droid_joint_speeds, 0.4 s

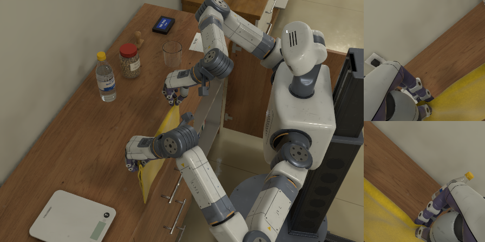R joints 119 9 -79 106 76 -105 97, 452 58 991, 16 -1 -99, 98 -7 16, 0, tips 12 36 125, 21 49 125, 5 53 126, -12 47 122, -28 49 109. L joints 104 72 -67 113 88 -81 27, 508 307 990, 15 -4 -99, -95 26 -15, 0, tips 11 -39 124, 21 -51 126, 6 -54 126, -13 -47 122, -28 -50 110. Torso joints 456. Base. Camera 279 1005 1987, 10 -65 -75, -99 -15 0

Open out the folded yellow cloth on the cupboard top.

[0.00, 0.00, 0.00, 0.00, 0.00, 0.00, 0.00, 1.00, 0.000, 0.000, 0.000, 0.000, 0.000, 0.000, 0.000, 0.000, 0.000, 0.000, 0.000, 0.000, 0.000, 0.000, 0.000, 0.00, 0.00, 0.00, 0.00, 0.00, 0.00, 0.00, 1.00, 0.000, 0.000, 0.000, 0.000, 0.000, 0.000, 0.000, 0.000, 0.000, 0.000, 0.000, 0.000, 0.000, 0.000, 0.000, 0.000, 0.000, 0.000, 0.000]
